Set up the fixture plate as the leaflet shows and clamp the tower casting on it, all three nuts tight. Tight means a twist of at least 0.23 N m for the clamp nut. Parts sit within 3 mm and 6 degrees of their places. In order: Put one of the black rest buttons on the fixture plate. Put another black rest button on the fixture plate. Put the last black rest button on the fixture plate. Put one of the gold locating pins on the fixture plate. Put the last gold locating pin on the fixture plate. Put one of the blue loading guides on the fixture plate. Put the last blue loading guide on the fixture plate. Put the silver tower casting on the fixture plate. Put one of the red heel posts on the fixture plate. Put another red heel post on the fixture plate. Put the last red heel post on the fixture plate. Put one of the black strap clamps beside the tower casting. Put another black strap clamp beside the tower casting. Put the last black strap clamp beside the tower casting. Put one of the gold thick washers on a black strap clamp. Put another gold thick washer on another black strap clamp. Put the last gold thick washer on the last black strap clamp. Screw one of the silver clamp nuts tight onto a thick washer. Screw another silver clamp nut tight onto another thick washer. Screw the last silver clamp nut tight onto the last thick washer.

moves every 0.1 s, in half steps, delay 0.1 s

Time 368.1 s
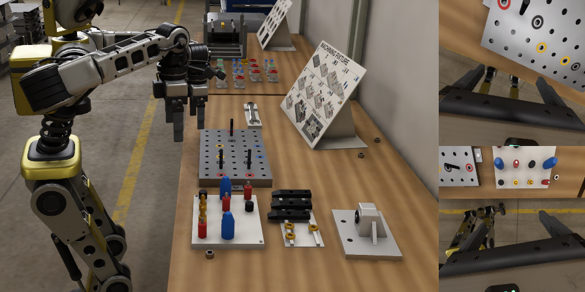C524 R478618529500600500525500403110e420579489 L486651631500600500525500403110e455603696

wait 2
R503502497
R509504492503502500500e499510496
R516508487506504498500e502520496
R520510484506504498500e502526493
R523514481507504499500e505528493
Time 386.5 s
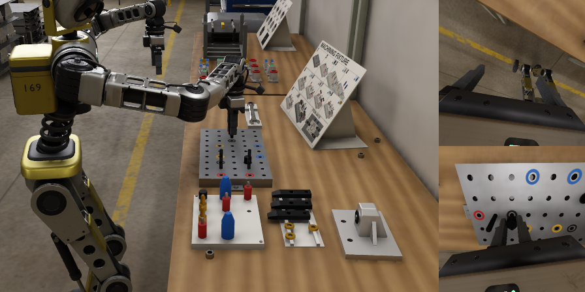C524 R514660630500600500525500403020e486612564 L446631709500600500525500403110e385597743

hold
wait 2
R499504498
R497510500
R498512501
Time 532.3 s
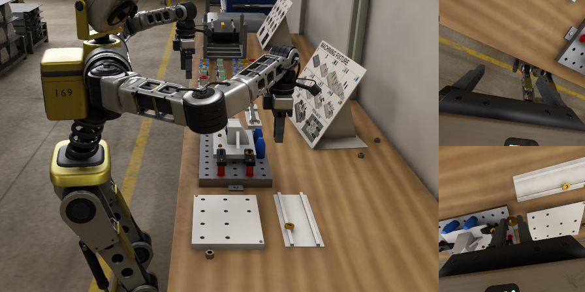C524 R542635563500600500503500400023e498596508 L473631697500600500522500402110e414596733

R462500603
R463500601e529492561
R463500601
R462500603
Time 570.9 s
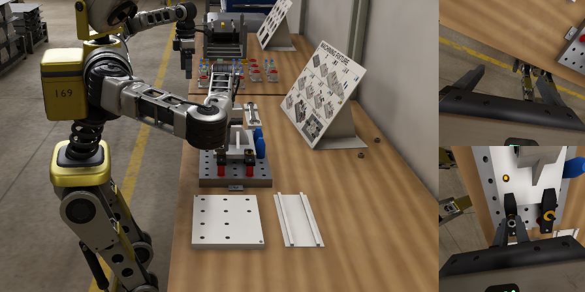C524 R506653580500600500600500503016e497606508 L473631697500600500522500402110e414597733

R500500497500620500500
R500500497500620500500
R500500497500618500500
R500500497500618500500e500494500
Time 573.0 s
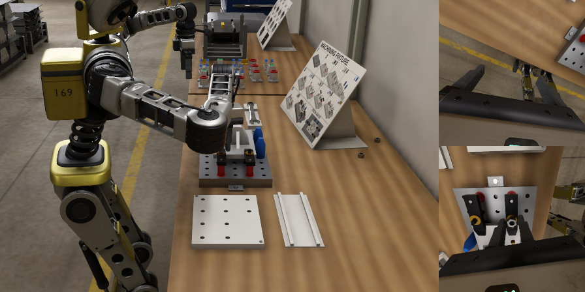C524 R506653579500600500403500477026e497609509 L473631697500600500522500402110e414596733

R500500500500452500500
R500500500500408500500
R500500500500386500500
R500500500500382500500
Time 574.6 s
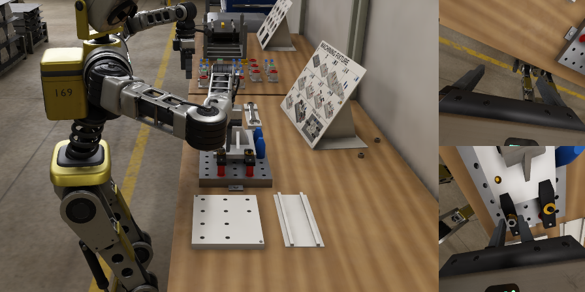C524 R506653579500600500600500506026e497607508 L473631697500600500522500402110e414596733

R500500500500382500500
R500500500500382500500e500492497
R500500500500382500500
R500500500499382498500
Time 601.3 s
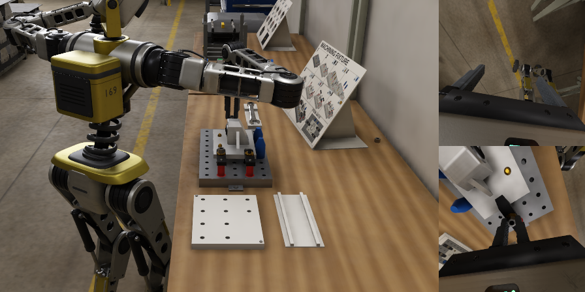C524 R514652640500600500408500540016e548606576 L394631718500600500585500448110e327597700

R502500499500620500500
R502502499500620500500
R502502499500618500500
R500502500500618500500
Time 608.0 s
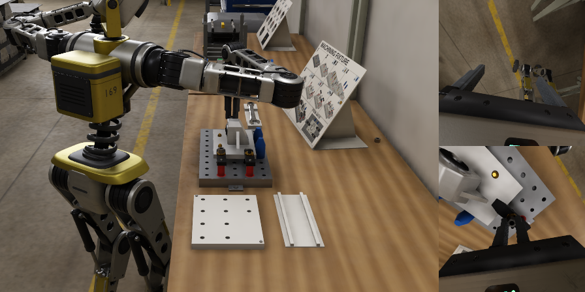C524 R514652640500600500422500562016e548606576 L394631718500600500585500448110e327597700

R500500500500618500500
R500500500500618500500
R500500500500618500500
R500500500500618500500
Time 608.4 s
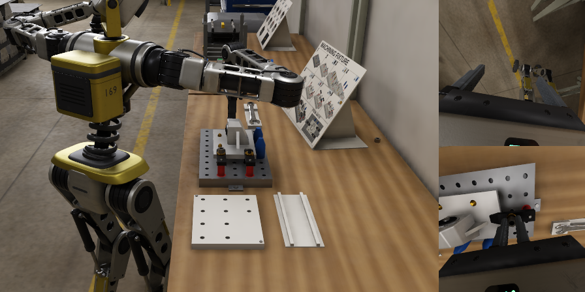C524 R514652640500600500497500600016e548606576 L394631718500600500585500448110e327596700

R500500500500618500500
R500500500500618500500
R499500498500618500500
R499500498500618500500e500494500
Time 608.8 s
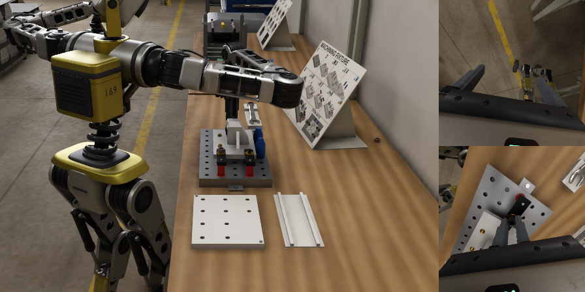C524 R514652640500600500575500567016e548606576 L394631718500600500585500448110e327596700

R499500498500618500500
R499500498500618500500
R499500498500618500500
R499500498500618500500
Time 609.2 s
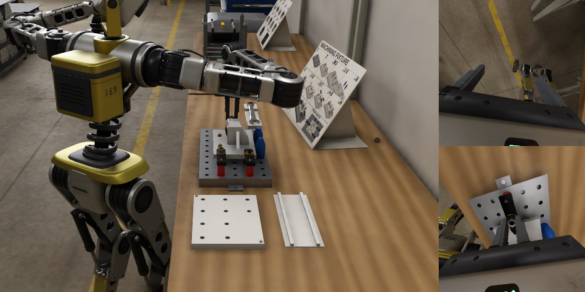C524 R514652640500600500599500486016e548606576 L394631718500600500585500448110e327596700

R499500498500618500500
R499500498500618500500
R499500498500618500500
R499500498500618500500e502496496
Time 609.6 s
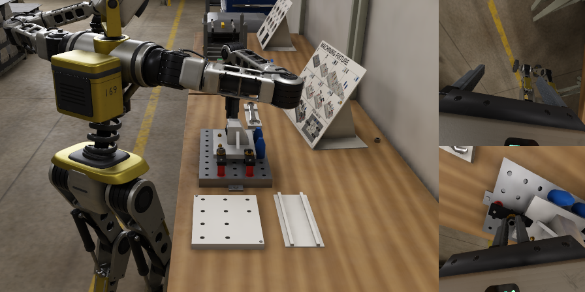C524 R514652640500600500553500415016e548607576 L394631718500600500585500448110e327596700

R499500498500618500500
R499500498500618500500
R499500498501618502500
R499500498501610502500
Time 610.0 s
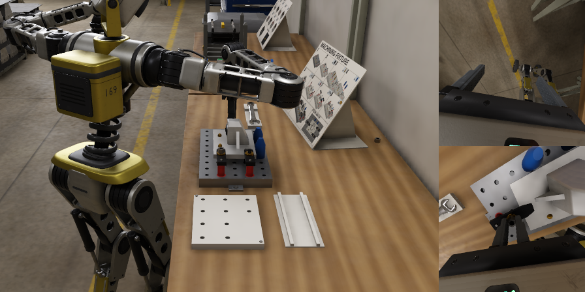C524 R514652640500600500469500405016e548606577 L394631718500600500585500448110e327596700

R499500498500570500500
R499500498500526500500
hold
hold
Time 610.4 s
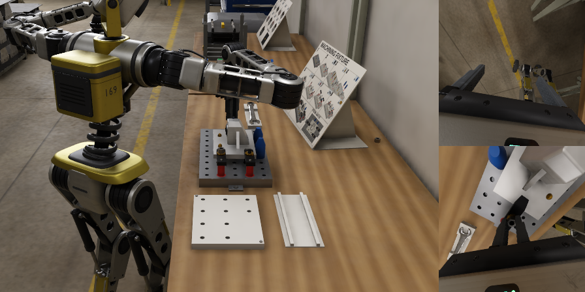C524 R514652640500600500433500426016e548607576 L394631718500600500585500448110e327596700

R499500498500498500515
R499500498500498500510
R500500500
R501500502500500500500
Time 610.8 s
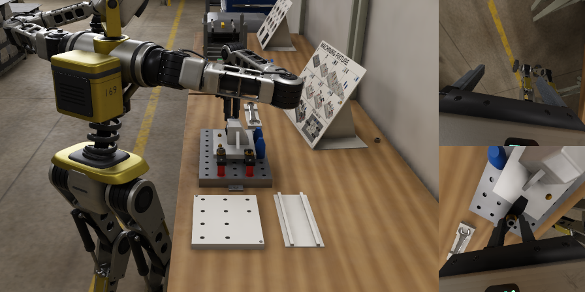C524 R514652639500600500433500426026e547607576 L394631718500600500585500448110e327596700

R501500502500492500500
R500500500500452500500
R500500500500408500500
R500500500500386500500e500492503
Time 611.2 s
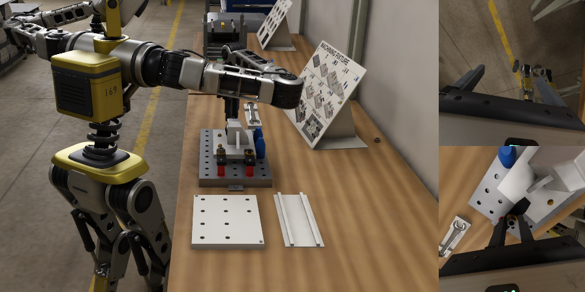C524 R514652639500600500452500412026e548607576 L394631718500600500585500448110e327596700

R500500500500382500500
R500498500500382500500
R500500500500382500500
R500500500500382500500
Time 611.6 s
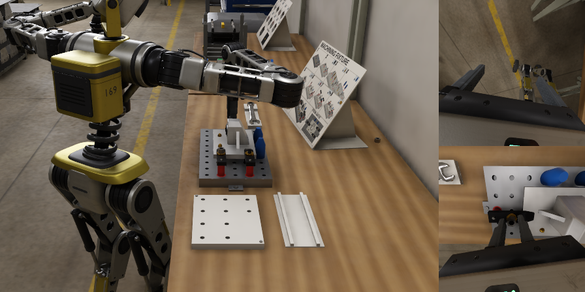C524 R514652640500600500536500407026e548606576 L394631718500600500585500448110e327596700

R500500500500382500500
R500500500500382500500
R500500500500382500500
R500500500500382500500
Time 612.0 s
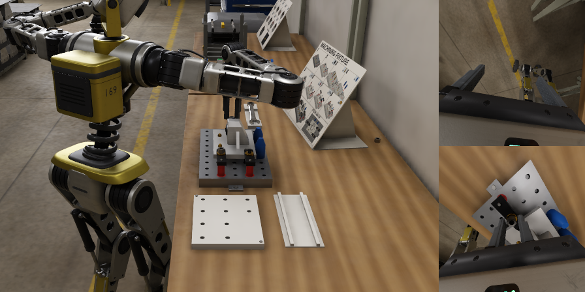C524 R514652640500600500595500468026e548606576 L394631718500600500585500448110e327596700

R500500500500382500500e500494503
R500500500500382500500
R500500500500382500500
R500500500500382500500
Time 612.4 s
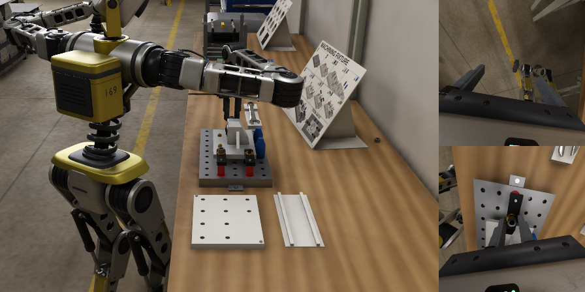C524 R514652640500600500586500552026e548606576 L394631718500600500585500448110e327596700

R500500500500382500500
R500500500500382500500
R500500500502382499500
R500500500502382499500e500492500
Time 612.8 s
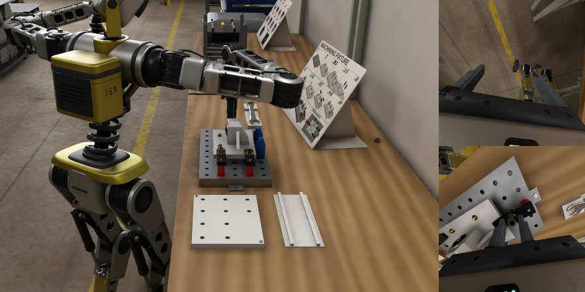C524 R514652640500600500516500599026e548606576 L394631718500600500585500448110e327596700

R500500500500382500500
R500500500500382500500
R500500500500380500500
R500500500500380500500
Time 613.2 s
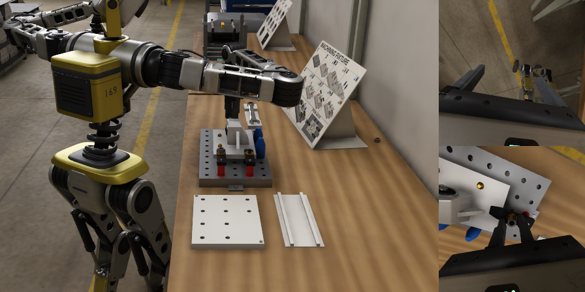C524 R514652640500600500434500575026e548605576 L394631718500600500585500448110e327597700

R500500500500390500500
R500500500500432500500
R500500500500474500474
hold
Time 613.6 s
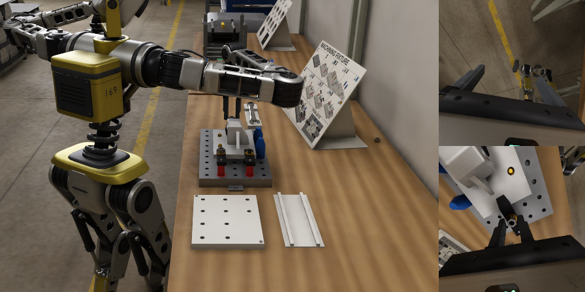C524 R514652640500600500402500521026e548606576 L394631718500600500585500448110e327597700

hold
hold
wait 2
R500500500500548500500
R500500500500598500500
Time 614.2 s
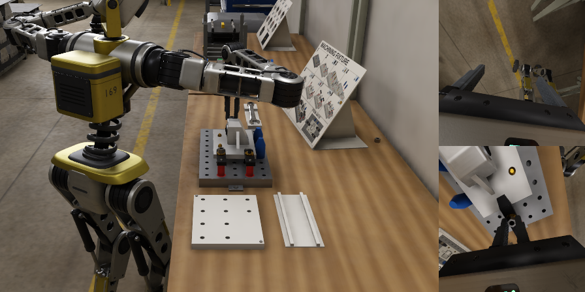C524 R514652640500600500403500524016e548606576 L394631718500600500585500448110e327597700

R500500500500618500500
R500500500500618500500e500494500
R500500500500618500500
R500500500500618500500
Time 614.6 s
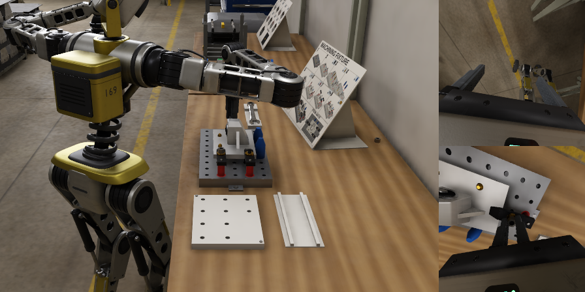C524 R514652640500600500455500589016e548606576 L394631718500600500585500448110e327596700

R500500500500618500500
R500500500500618500500
R500500500500618500500
R500500500500618500500
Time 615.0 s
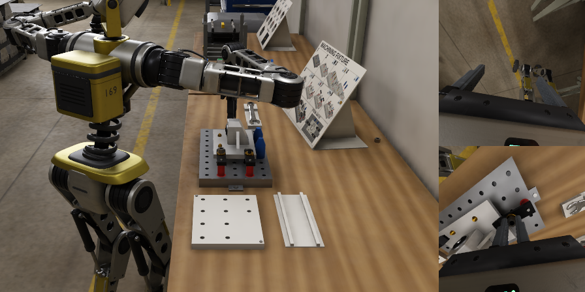C524 R514652640500600500539500592016e548606576 L394631718500600500585500448110e327596700

R499500498500618500500
R500500497500618500500e498494501
R499500498500618500500
R499500498500618500500
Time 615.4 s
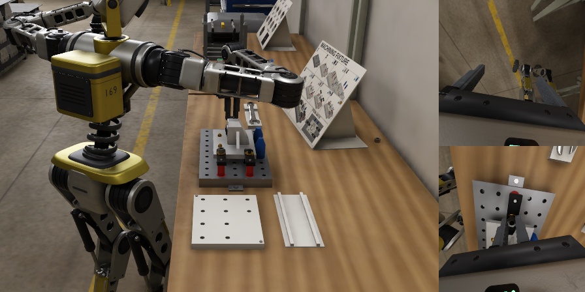C524 R514652640500600500596500529016e548606576 L394631718500600500585500448110e327596700

R499500498500618500500
R499500498500618500500
R499500498500618500500
R499500498500618500500
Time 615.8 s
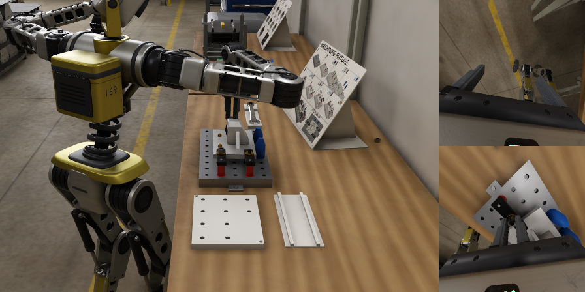C524 R514653640500600500584500446016e548606576 L394631718500600500585500448110e327596700

R499500498500618500500
R499500498501618502500e499494498
R499500498501618502500
R499500498500618500500
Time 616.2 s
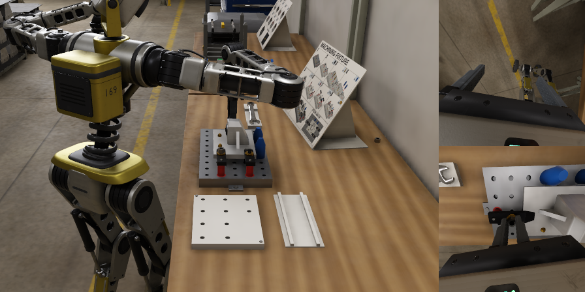C524 R514653640500600500512500401016e548606576 L394631718500600500585500448110e327596700

R499500498500618500500
R499500498500610500500
R499500498500570500500
R499500498500526500500
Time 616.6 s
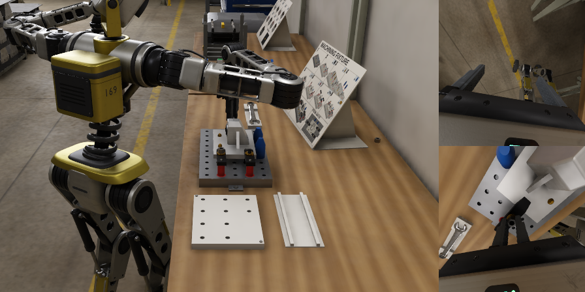C524 R514653640500600500437500423016e548607576 L394631718500600500585500448110e327596700

hold
R499500498500500500500
hold
R499500498500500500515
R499500498500498500510
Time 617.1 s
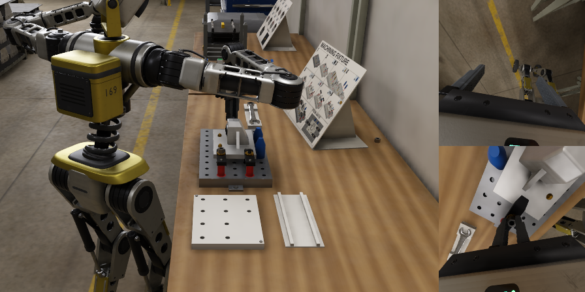C524 R514653640500600500432500426016e548607576 L394631718500600500585500448110e327596700

R500500500
hold
R501500502500492500500
R500500500500452500500
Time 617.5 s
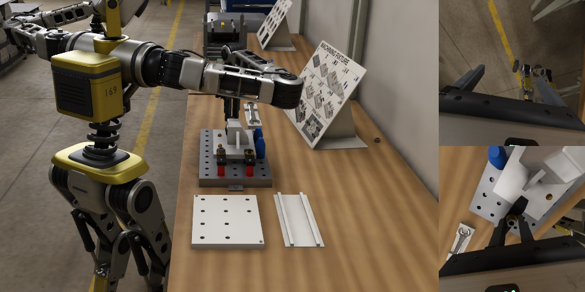C524 R514653639500600500433500425026e548607576 L394631718500600500585500448110e327596700

R500500500500408500500
R500500500500386500500e500496500
R500500500500382500500
R500500500500382500500
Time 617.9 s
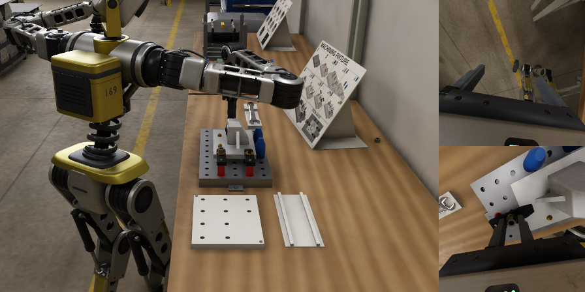C524 R514653639500600500494500400026e548607576 L394631718500600500585500448110e327596700

R500500500500382500500
R500500500500382500500
R500500500500382500500
R500500500500382500500e500494500
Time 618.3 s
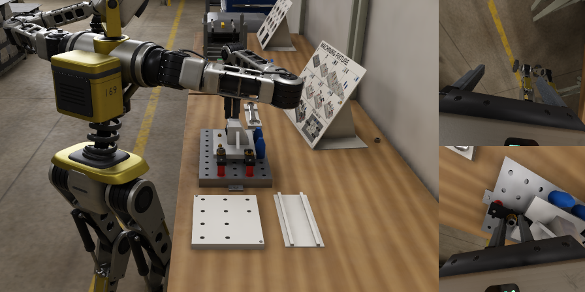C524 R514653639500600500572500431026e548607576 L394631718500600500585500448110e327596700

R500500500500382500500
R500500500500382500500
R500500500499382498500
R500500500499382498500
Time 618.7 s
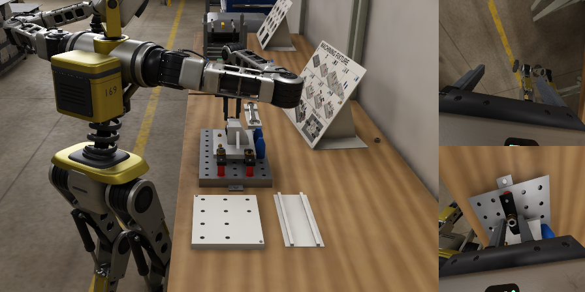C524 R514653639500600500599500511026e548606576 L394631718500600500585500448110e327596700

R500500500500382500500
R500500500500382500500
R500500500500382500500e500494503
R500500500500380500500
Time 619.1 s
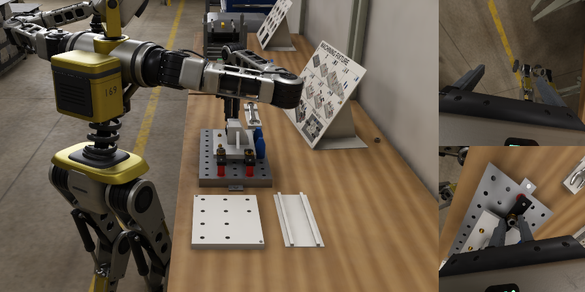C524 R514653639500600500556500583026e548606576 L394631718500600500585500448110e327596700

R500500500500382500500
R500500500500382500500
R500500500500382500500
R500500500500382500500
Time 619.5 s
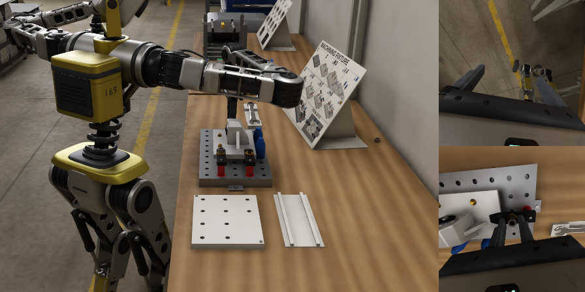C524 R514653640500600500472500596026e548606576 L394631718500600500585500448110e327596700

R500500500500382500500
R500500500500382500500
R500500500500390500500e502492496
R500500500500430500500
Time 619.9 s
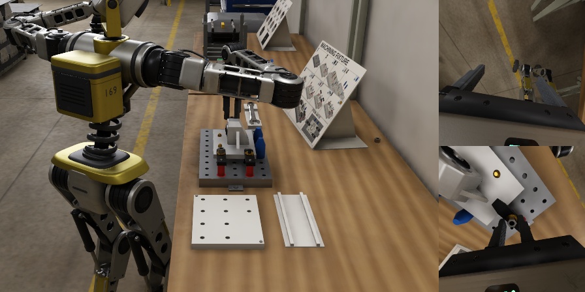C524 R514653640500600500409500541026e548606576 L394631718500600500585500448110e327596700

R500500500500474500474
hold
hold
hold
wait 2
